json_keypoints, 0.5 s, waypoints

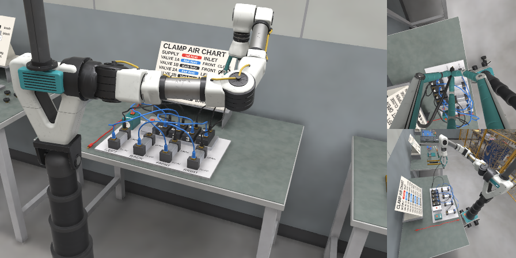R 356 -574 1219, 0 0 -100, -60 80 0, 3, tips 0 -8 200, 6 3 199, -8 5 200. Base. Camera -1024 -636 1803, 86 14 -48, 18 -98 5
{"arm": {"points": [356.1, -574.3, 1338.9, 362.5, -583.5, 1218.8, 348.8, -565.0, 1218.9], "thumb": [0.0, -8.0, 200.1], "index": [5.6, 2.7, 198.9], "middle": [-7.9, 5.3, 200.0]}, "base": [0.0, 0.0, 0.000]}

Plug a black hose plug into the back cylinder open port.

{"arm": {"points": [363.3, -565.5, 1344.7, 369.5, -573.9, 1224.7, 357.7, -557.7, 1224.6], "thumb": [0.0, 0.2, 197.2], "index": [-2.9, -1.8, 195.7], "middle": [2.3, -1.4, 196.1]}, "base": [0.0, -0.2, 0.000]}
